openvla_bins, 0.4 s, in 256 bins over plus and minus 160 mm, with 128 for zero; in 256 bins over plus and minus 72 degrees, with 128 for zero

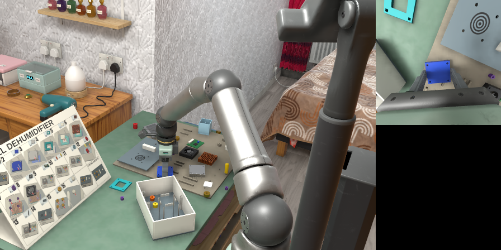R -85 166 1556, -5 88 47, -2 -47 88, 59. Base. Camera 921, 5 -88 -47

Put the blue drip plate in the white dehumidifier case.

132 99 100 128 125 126 116 128 128 128
